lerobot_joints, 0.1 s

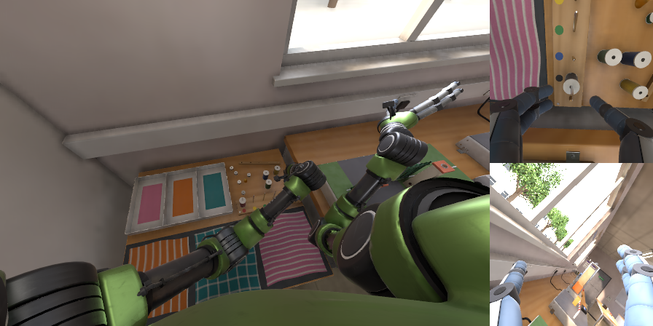R joints 48 13 136 15 -71 30, 463 -636 487, 49 -79 36, -69 -10 72, 126, tips 0 -75 146, 12 74 147, -12 74 147. L joints -63 29 86 -35 -93 -126, 399 -266 115, 0 0 -100, 100 -1 0, 52, tips 0 35 145, 12 -34 146, -12 -34 146. Torso joints 599. Base. Head -10 55. Camera 104 -16 791, 56 -10 -82, -17 -98 0
{"right_j1.pos": 47.6, "right_j2.pos": 13.5, "right_j3.pos": 136.3, "right_j4.pos": 14.6, "right_j5.pos": -71.3, "right_j6.pos": 29.5, "right_grip.pos": 100, "right_thumb_x.pos": 0.0, "right_thumb_y.pos": -74.9, "right_thumb_z.pos": 145.6, "right_index_x.pos": 11.5, "right_index_y.pos": 73.7, "right_index_z.pos": 146.7, "right_middle_x.pos": -11.5, "right_middle_y.pos": 73.7, "right_middle_z.pos": 146.7, "left_j1.pos": -63.0, "left_j2.pos": 29.4, "left_j3.pos": 85.6, "left_j4.pos": -34.8, "left_j5.pos": -92.9, "left_j6.pos": -126.2, "left_grip.pos": 41, "left_thumb_x.pos": 0.0, "left_thumb_y.pos": 35.1, "left_thumb_z.pos": 145.2, "left_index_x.pos": 11.5, "left_index_y.pos": -34.1, "left_index_z.pos": 146.2, "left_middle_x.pos": -11.5, "left_middle_y.pos": -34.2, "left_middle_z.pos": 146.4, "t1.pos": 598.7, "forward.pos": 0.0, "left.pos": 0.0, "turn_left.pos": 0.0, "pan.pos": -10.0, "tilt.pos": 55.1}

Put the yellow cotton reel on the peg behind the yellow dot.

{"right_j1.pos": 47.6, "right_j2.pos": 13.5, "right_j3.pos": 136.3, "right_j4.pos": 14.6, "right_j5.pos": -71.4, "right_j6.pos": 29.5, "right_grip.pos": 100, "right_thumb_x.pos": 0.0, "right_thumb_y.pos": -74.8, "right_thumb_z.pos": 145.6, "right_index_x.pos": 11.5, "right_index_y.pos": 73.6, "right_index_z.pos": 146.8, "right_middle_x.pos": -11.5, "right_middle_y.pos": 73.6, "right_middle_z.pos": 146.8, "left_j1.pos": -63.0, "left_j2.pos": 30.0, "left_j3.pos": 86.4, "left_j4.pos": -34.9, "left_j5.pos": -94.4, "left_j6.pos": -127.2, "left_grip.pos": 42, "left_thumb_x.pos": 0.0, "left_thumb_y.pos": 35.1, "left_thumb_z.pos": 145.2, "left_index_x.pos": 11.5, "left_index_y.pos": -34.3, "left_index_z.pos": 146.2, "left_middle_x.pos": -11.5, "left_middle_y.pos": -33.8, "left_middle_z.pos": 146.3, "t1.pos": 598.7, "forward.pos": 0.0, "left.pos": -0.1, "turn_left.pos": 0.0, "pan.pos": -10.0, "tilt.pos": 55.0}
